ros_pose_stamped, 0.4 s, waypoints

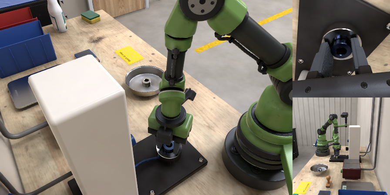R 232 34 64, 0 0 -100, -98 21 0, 33. Camera 198 408 580, 17 -71 -69, -98 -20 -4
pose: {position: {x: 0.2319, y: 0.0337, z: 0.0638}, orientation: {x: -0.630, y: 0.776, z: -0.001, w: 0.001}}
gripper: {position: 0.0332}

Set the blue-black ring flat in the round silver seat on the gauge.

pose: {position: {x: 0.2320, y: 0.0337, z: 0.0585}, orientation: {x: -0.628, y: 0.778, z: -0.002, w: -0.002}}
gripper: {position: 0.0233}
